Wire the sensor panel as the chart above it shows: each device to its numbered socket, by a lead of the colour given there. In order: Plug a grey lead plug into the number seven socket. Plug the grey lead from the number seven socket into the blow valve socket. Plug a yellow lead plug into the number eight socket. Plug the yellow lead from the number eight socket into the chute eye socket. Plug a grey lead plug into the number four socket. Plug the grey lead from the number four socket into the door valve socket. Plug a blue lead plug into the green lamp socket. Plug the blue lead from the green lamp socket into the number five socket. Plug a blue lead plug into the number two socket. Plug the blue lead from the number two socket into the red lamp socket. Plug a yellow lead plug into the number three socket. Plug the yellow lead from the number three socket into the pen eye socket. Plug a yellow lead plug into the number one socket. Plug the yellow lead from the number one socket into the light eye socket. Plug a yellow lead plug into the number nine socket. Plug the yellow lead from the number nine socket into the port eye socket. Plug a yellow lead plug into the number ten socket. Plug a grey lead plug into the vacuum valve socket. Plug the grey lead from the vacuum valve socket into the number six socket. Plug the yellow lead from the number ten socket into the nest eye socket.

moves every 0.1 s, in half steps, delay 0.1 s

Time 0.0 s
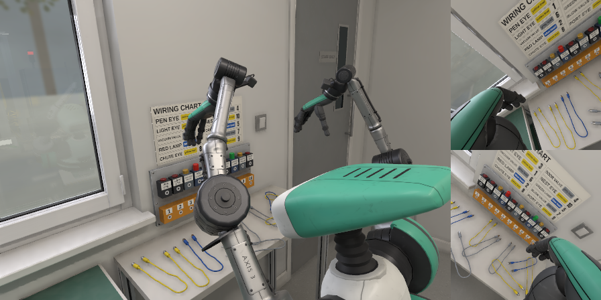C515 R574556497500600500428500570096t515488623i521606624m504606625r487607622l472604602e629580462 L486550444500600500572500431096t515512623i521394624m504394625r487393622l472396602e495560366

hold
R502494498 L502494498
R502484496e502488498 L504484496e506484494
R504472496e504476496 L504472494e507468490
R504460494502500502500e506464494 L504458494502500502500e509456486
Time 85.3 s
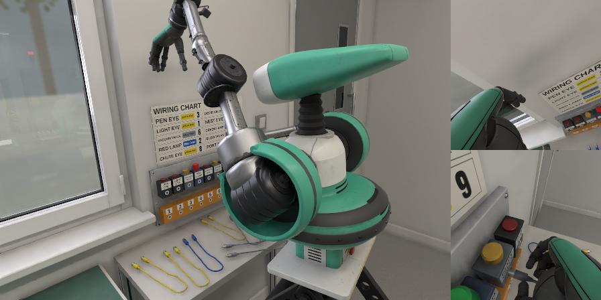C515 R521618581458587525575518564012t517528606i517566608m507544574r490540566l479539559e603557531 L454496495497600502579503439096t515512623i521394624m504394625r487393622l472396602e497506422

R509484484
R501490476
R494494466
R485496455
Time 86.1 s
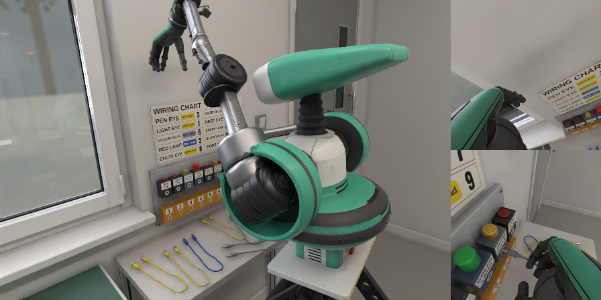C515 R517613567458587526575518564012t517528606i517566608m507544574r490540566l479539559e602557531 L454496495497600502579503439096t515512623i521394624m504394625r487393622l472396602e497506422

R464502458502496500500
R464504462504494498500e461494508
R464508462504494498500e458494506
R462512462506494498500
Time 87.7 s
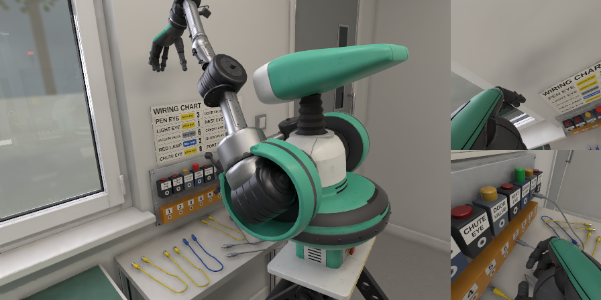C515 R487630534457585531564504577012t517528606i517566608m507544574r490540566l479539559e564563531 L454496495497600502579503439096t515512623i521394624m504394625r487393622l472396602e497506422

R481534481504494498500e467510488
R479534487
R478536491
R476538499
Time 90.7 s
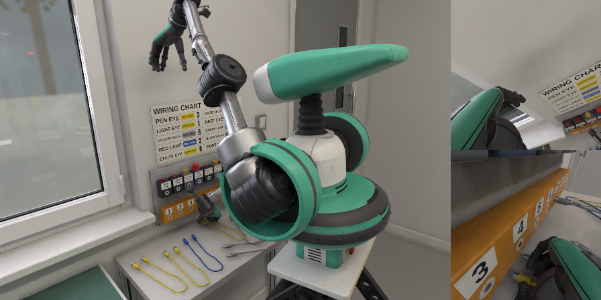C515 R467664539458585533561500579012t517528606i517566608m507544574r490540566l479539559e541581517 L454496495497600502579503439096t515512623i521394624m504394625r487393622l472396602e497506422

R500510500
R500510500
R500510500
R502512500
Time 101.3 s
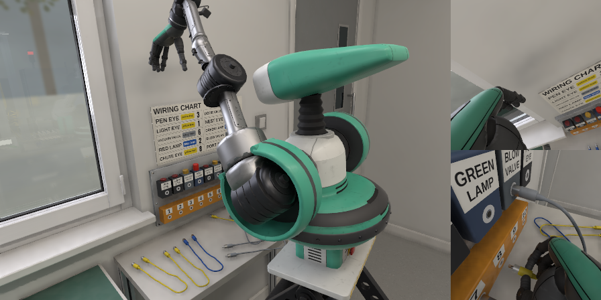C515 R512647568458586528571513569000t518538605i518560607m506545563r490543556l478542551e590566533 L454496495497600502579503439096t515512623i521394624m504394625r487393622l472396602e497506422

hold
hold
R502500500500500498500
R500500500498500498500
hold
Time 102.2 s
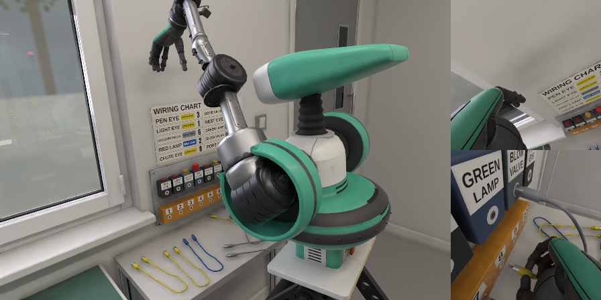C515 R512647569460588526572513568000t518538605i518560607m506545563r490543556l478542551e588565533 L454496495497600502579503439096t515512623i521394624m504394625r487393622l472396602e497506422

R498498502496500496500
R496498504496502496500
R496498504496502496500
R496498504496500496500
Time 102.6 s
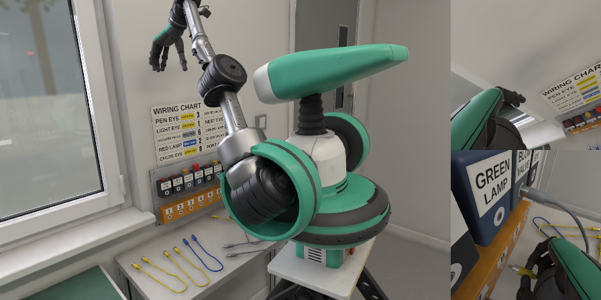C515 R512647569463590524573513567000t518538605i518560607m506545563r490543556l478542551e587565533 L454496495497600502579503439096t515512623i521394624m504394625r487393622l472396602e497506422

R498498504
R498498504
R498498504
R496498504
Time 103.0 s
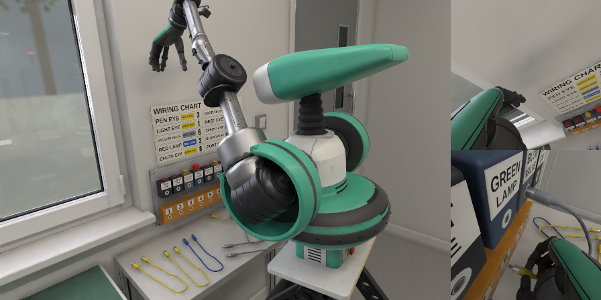C515 R511647570464591522573513567000t518538605i518560607m506545563r490543556l478542551e585565534 L454496495497600502579503439096t515512623i521394624m504394625r487393622l472396602e497506422

R496500504
R496500504
R496500504
hold
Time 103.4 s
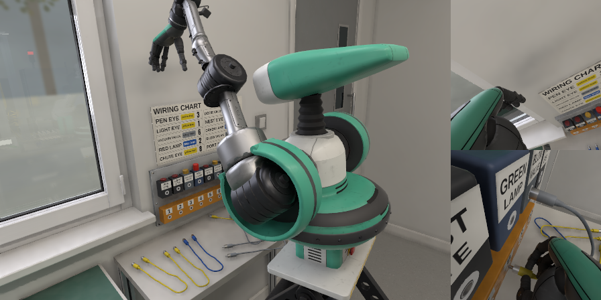C515 R510647571464591522573513567000t518538605i518560607m506545563r490543556l478542551e584565534 L454496495497600502579503439096t515512623i521394624m504394625r487393622l472396602e497506422

R498500502
R498500504
hold
R500500500
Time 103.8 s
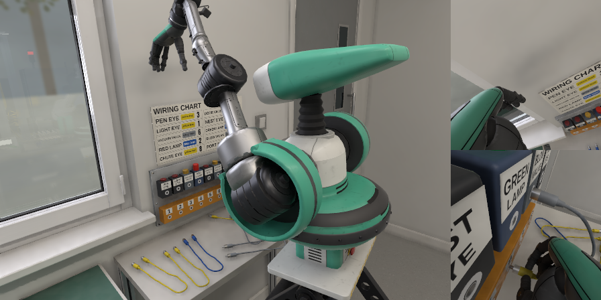C515 R510647571464591522573513567000t517538605i518560607m506545563r490543556l478542551e584565534 L455496495497600502579503439096t515512623i521394624m504394625r487393622l472396602e497506422

hold
hold
hold
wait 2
R500498500t503519488i504482489
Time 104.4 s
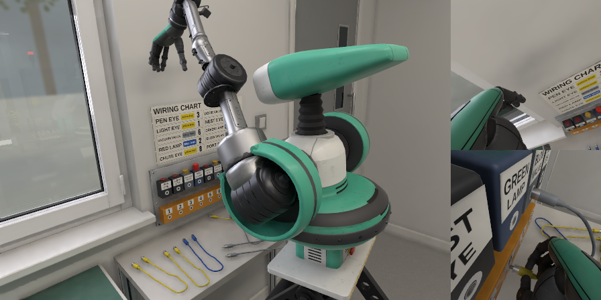C515 R510647571464591522573513567000t518538605i518560607m506545563r490543556l478542551e584565534 L454496495497600502579503439096t515512623i521394624m504394625r487393622l472396602e497506422

R500498502t503520487i504481488
Ri504481487
R498498504
R496498504
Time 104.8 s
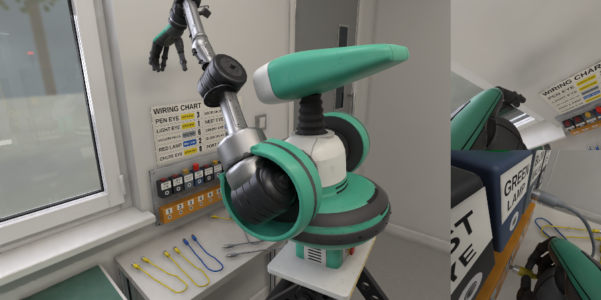C515 R510647571464591522573513567000t517538605i518560607m506545563r490543556l478542551e584565534 L454496495497600502579503439096t515512623i521394624m504394625r487393622l472396602e497506422

R494500504
R494500506
hold
R494498506
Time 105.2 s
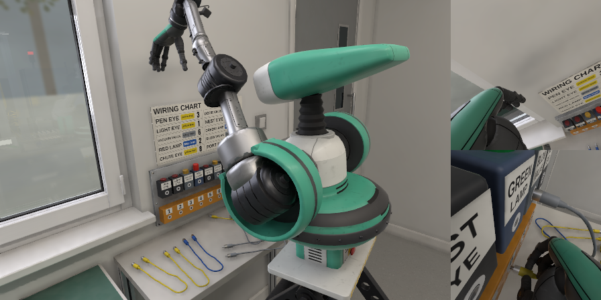C515 R510647572464591523573512567000t517538605i519560607m506545563r490543556l478542551e583565533 L455496495497600502579503439096t515512623i521394624m504394625r487393622l472396602e497506422

hold
R494500506
R494500506
R492498506
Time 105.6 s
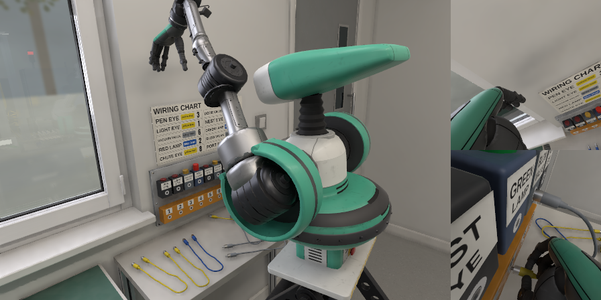C515 R509647572464591523573512567000t516538605i519560607m506545563r490543556l478542551e583565533 L455496495497600502579503439096t515512623i521394624m504394625r487393622l472396602e497506422

R492498508
hold
R490500507
R489500509
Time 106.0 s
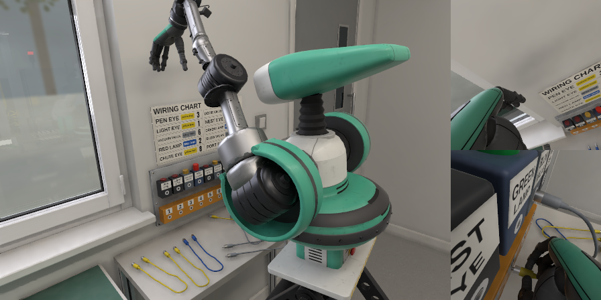C515 R509647572464591523574512567000t516538605i519560607m506545563r490543556l478542551e583565533 L455495495497600502579503439096t515512623i521394624m504394625r487393622l472396602e497506422

R487498509
hold
R490500507
R490500507
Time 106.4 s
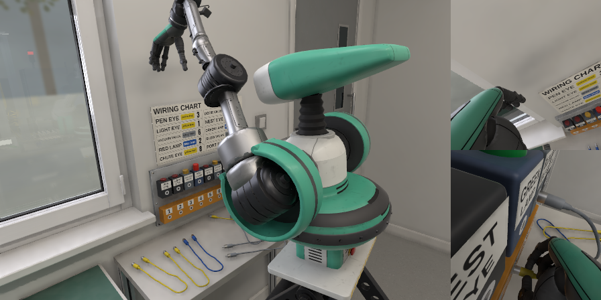C515 R509647573464591523574512567000t516538605i519560607m506545563r490543556l478542551e582565534 L455496495497600502579503439096t515512623i521394624m504394625r487393622l472396602e497506422

hold
hold
hold
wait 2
R492500506
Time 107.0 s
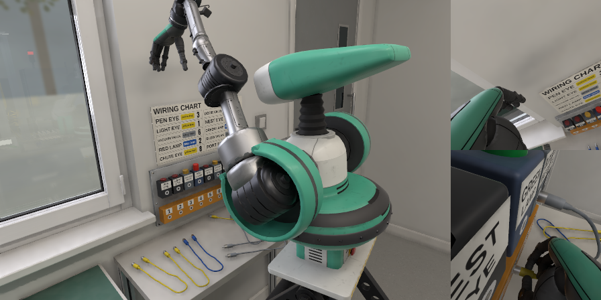C515 R509647573464591523574512567000t516538605i519560607m506545563r490543556l478542551e582565533 L455495495497600502579503439096t515512623i521394624m504394625r487393622l472396602e497506422

R494500504t506520487i504481488
hold
R496500504
R498500502
R498500502
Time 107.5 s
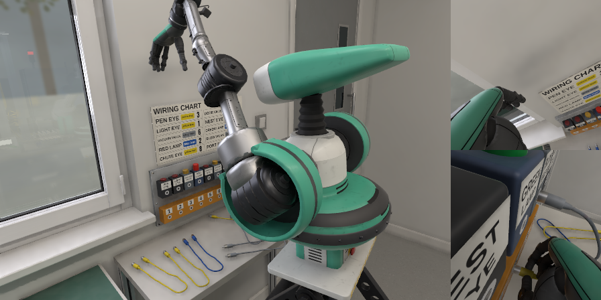C515 R508647573464591523573512567000t516538605i518560607m506545563r490543556l478542551e582565534 L455496495497600502579503439096t515512623i521394624m504394625r487393622l472396602e497506422

R500500500
hold
R500500498
R502498498
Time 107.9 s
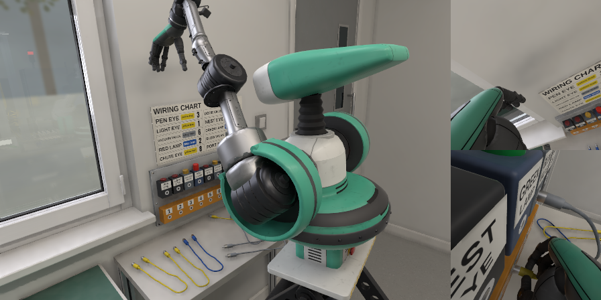C515 R509647573464591523573512567000t517538605i518560607m506545563r490543556l478542551e583565534 L454496495497600502579503439096t515512623i521394624m504394625r487393622l472396602e497506422

R504498496
hold
hold
hold
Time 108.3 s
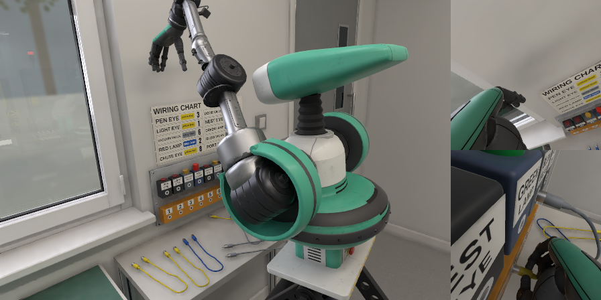C515 R509647573464591522573513567000t518538605i518560607m506545563r490543556l478542551e583565534 L454496496497600502579503439096t515512623i521394624m504394625r487393622l472396602e497506422

hold
hold
hold
hold
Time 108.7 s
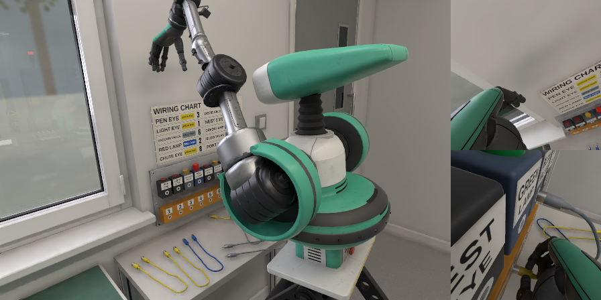C515 R509647573464591522573513567000t518538606i518560607m506545563r490543556l478542551e583565534 L454496495497600502579503439096t515512623i521394624m504394625r487393622l472396602e497506422

hold
hold
hold
R502498498
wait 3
Rt503515491i503486492
Rt501505498i501495498
Rt500499500i500501500
Rt500498500
R500500500t500498500i500502499
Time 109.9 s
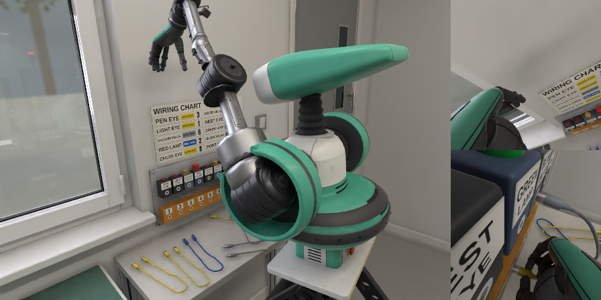C515 R509647573464591522573512567002t518536606i518561608m506545563r490543556l478542551e583565534 L454496495497600502579503439096t515512623i521394624m504394625r487393622l472396602e497506422

R500500500t500498501i500502500
Rt499495500i499505500m500499502r500499502l500499501
Rt499493500m500499506l501498503
Rt500495500i500502500m500498507r500498506l501498506
Rm500499507r500499504l500500504
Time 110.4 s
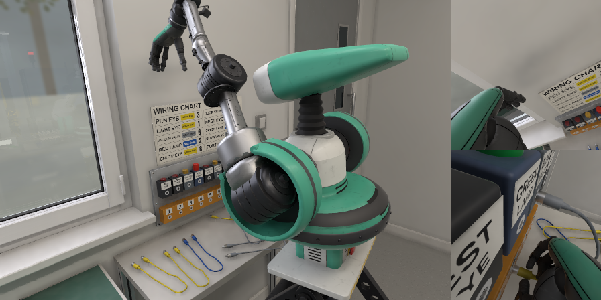C515 R509647573464591522573513567009t517531606i517566607m506544565r490542558l478541552e583565534 L454496495497600502579503439096t515512623i521394624m504394625r487393622l472396602e497506422

Rm500500506l500500502
Rr500500502l500500502
hold
Rr500500502
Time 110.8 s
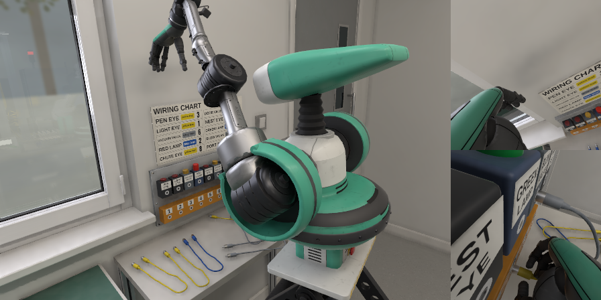C515 R509647573464591522573513567011t518528607i518566607m506543573r490541562l479540556e583565534 L454496495497600502579503439096t515512623i521394624m504394625r487393622l472396602e497506422

Rr500500502l500500502
Rr500500502
Rt499498500i499502501r500500502
R504494496i499502500l500499501
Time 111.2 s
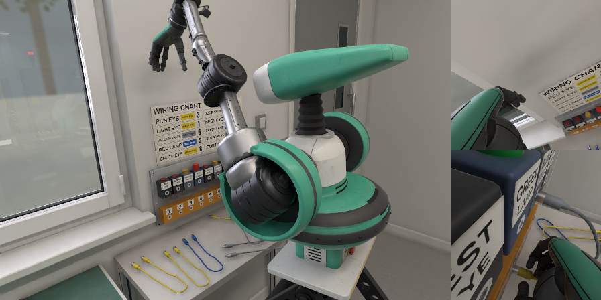C515 R509647573464591522573513567011t518528607i518566607m506543574r490541565l479540559e583565534 L454496495497600502579503439096t515512623i521394624m504394625r487393622l472396602e497506422

R508488494t500498500
R511480491m500500501
R513474489
R509472488500498500500
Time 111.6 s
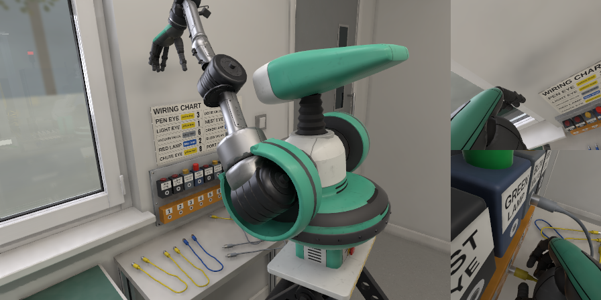C515 R510645571464591522573512567014t517526607i517568607m506543574r490541566l478539560e585564534 L454496495497600502579503439096t515512623i521394624m504394625r487393622l472396602e497506422

R505476488502494500500
R491480477504488500500
R478482465506482502500
R463486454508478502500
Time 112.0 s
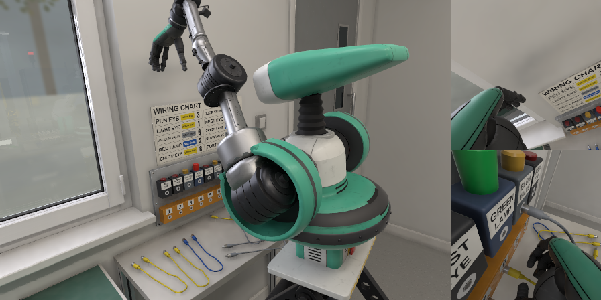C515 R511640568463590522570512570014t517526607i517568607m506543574r490541566l478539560e589563533 L454496495497600502579503439096t515512623i521394624m504394625r487393622l472396602e497506422

R455490449508478502500
R453498451508476502500
R456504455510474503500
R458512460510474505500
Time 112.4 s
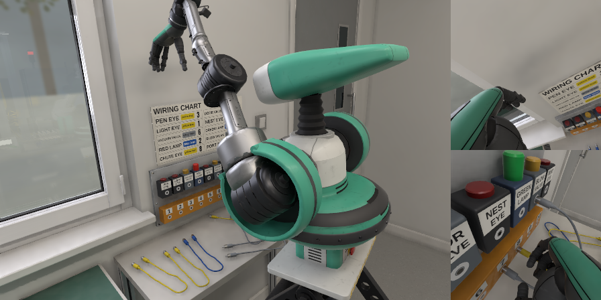C515 R502638558458588521557508582014t517526607i517568607m506543574r490541566l478539560e586563534 L454496495497600502579503439096t515512623i521394624m504394625r487393622l472396602e497506422

R458518464510472505500
R460524466510472503500e476506499
R462528470510472503500e474508499 Le500500500
R465532480506482502500e472512498
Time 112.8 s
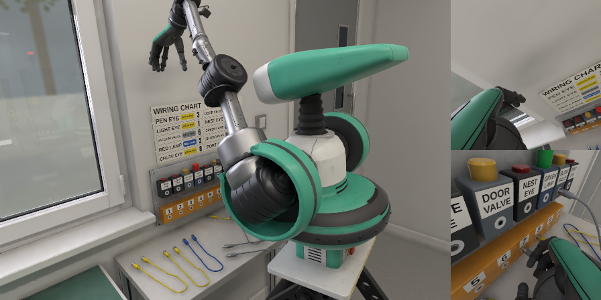C515 R492641550452586518539503592014t517526607i517568607m506543574r490541566l478539560e581565533 L454496495497600502579503439096t515512623i521394624m504394625r487393622l472396602e498507423

R469540486502492502500
R468544494
R468550500
R472546504
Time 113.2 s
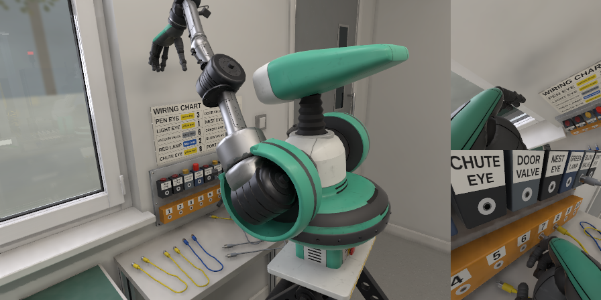C515 R485650547449585516531501595014t517526607i517568607m506543574r490541566l478539560e573569533 L454496495497600502579503439096t515512623i521394624m504394625r487393622l472396602e496506421

R476538505
R480530505
R486526503
R490518503
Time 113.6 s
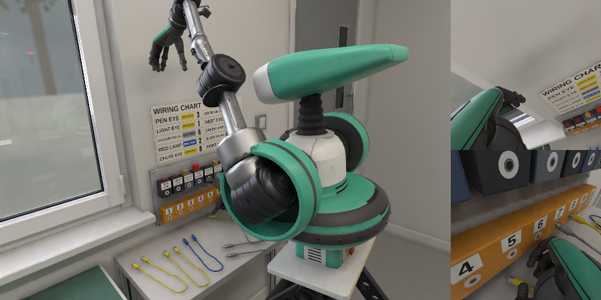C515 R479659548449585516531501595014t517526607i517568607m506543574r490541566l478539560e566574530 L454496495497600502579503439096t515512623i521394624m504394625r487393622l472396602e496506421

R492512504
R496508502
hold
hold
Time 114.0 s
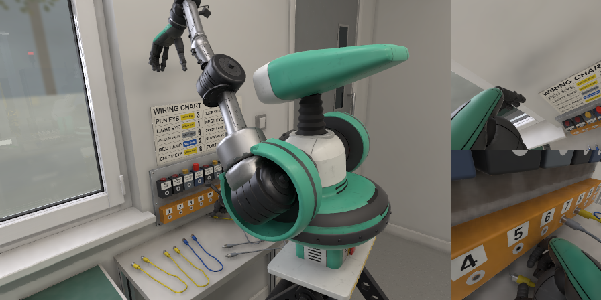C515 R478662548449585516531501595014t517526607i517568607m506543574r490541566l478539560e564576529 L454496495497600502579503439096t515512623i521394624m504394625r487393622l472396602e496506421

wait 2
R500500502
R500504502500498500500
R500506502
R500508502
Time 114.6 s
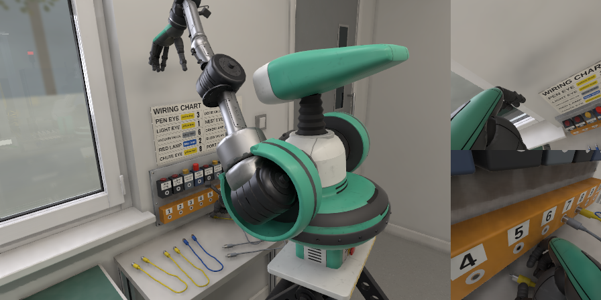C515 R478663548449585516530501595014t517526607i517568607m506543574r490541566l478539560e564576529 L454496495497600502579503439096t515512623i521394624m504394625r487393622l472396602e496506421

R500508500
R500510500502498500500
R500510502
R500510502
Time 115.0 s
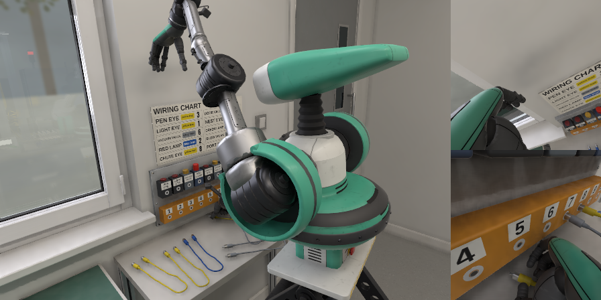C515 R477665549449584516529500596014t517526607i517568607m506543574r490541566l478539560e563577529 L454496495497600502579503439096t515512623i521394624m504394625r487393622l472396602e496506421

R500510500
R500510498
R500508498
R500508500
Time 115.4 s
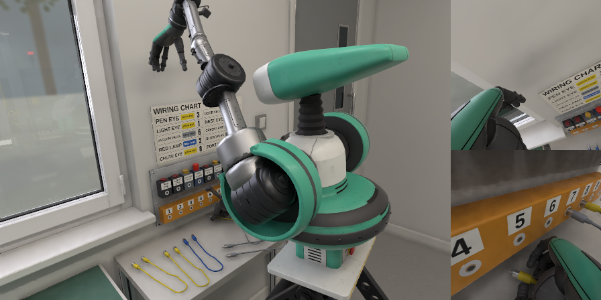C515 R477667549449584516529500596014t517526607i517568607m506543574r490541566l478539560e562578528 L454496495497600502579503439096t515512623i521394624m504394625r487393622l472396602e496506421

R500510500
R500510500
R500508500
R502506500
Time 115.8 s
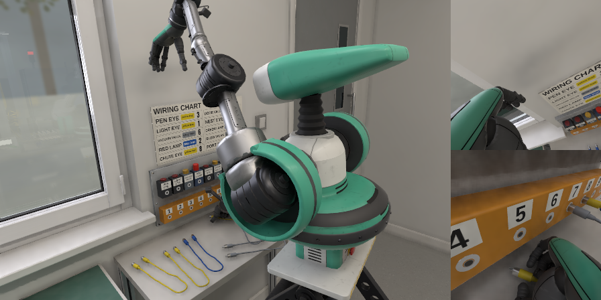C515 R477669549449584516529500596014t517526607i517568607m506543574r490541566l478539560e562579528 L454496495497600502579503439096t515512623i521394624m504394625r487393622l472396602e496506421

R500500500
R500498500
Rt499499500m500501500
hold
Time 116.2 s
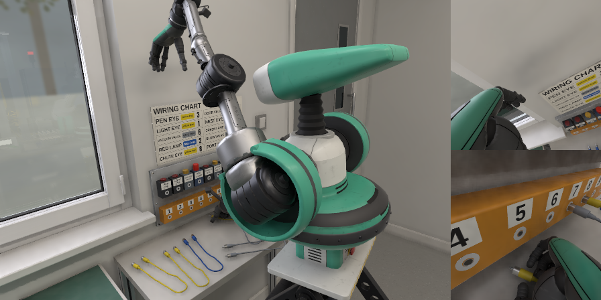C515 R477669549449584516529500596014t518526607i517568607m506543574r490541566l478539560e562580528 L454496495497600502579503439096t515512623i521394624m504394625r487393622l472396602e496506421

hold
hold
hold
Rt500504500i500496500
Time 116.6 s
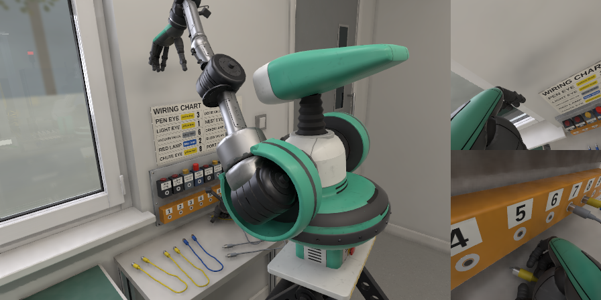C515 R477669549449584516529500596016t517525606i517568607m506544574r490541566l478539560e562579528 L454496495497600502579503439096t515512623i521394624m504394625r487393622l472396602e496506421

Rt500505500
Ri501495500
Ri501495500
Rt500502500i500495500
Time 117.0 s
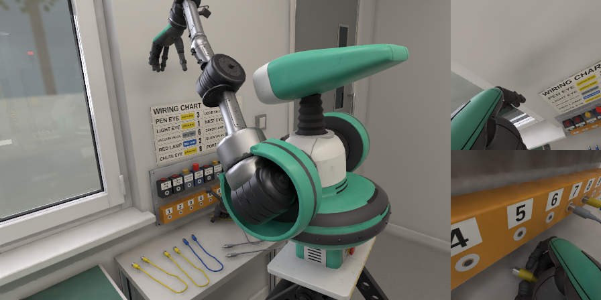C515 R477669549449584516529500596009t517530606i518563608m506544574r490541566l478539560e562579528 L454496495497600502579503439096t515512623i521394624m504394625r487393622l472396602e496506421

Ri500495500
Rt500503500i500495500
Rt501503500i501495500
Rt501500500i500499500
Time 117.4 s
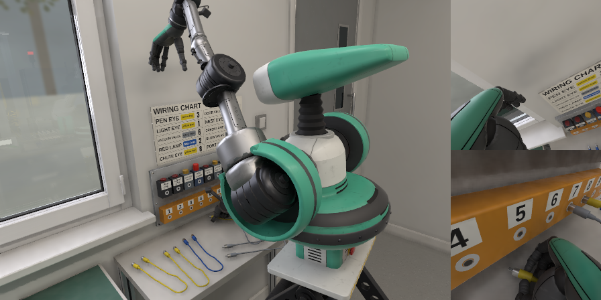C515 R477669549449584516529500596004t517532607i518558608m506544574r490541566l478539560e562579528 L454496495497600502579503439096t515512623i521394624m504394625r487393622l472396602e496506421

Rt501503498i501497498m500500499r500500499l501501499
Rt501506497i501494497m500500497r500500497l501500497
Rt500507497i501493497
Rm500500497r500500497l501500497
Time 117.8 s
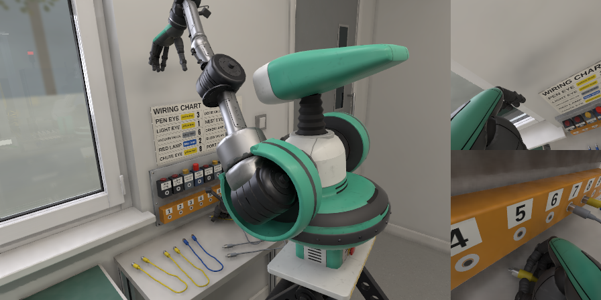C515 R477669549449584516529500596003t518533606i519557608m507544573r490541564l479539558e562579528 L454496495497600502579503439096t515512623i521394624m504394625r487393622l472396602e496506421

Rt500507497m500500497r500500497l501500497
Ri501493497m500500497
Rm500500497r500500497l500500498
R502500500t501508496i502492495m500500497r500500497l500500498
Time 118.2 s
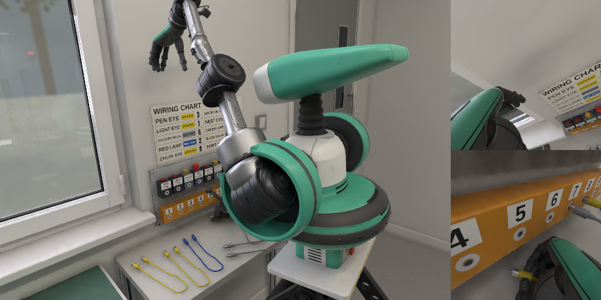C515 R477669549449584516529500596002t517534606i518557608m507544569r490540561l480539555e562579528 L454496495497600502579503439096t515512623i521394624m504394625r487393622l472396602e496506421

R504498498t502513493i503487492m500500497l500501498
R506496494t502517490i503484489m500500497r500501498
R509492490m500500497l500501499
R513490487i504483490r499501498l500501499
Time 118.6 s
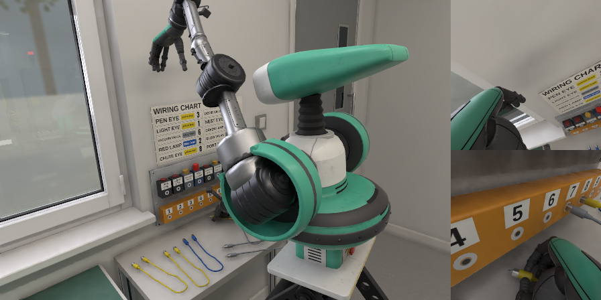C515 R478668548449584516529500596001t517534606i519557608m507544565r491541558l479540553e562579528 L454496495497600502579503439096t515512623i521394624m504394625r487393622l472396602e496506421

R515488485i503483489m500501498
R515486483500502500500t502513493i502486492r499501499l500501499
R513482483498512500500t501509496i502491495m500501498r500501499l500501499
R513480481496522500500t501508496m500500499
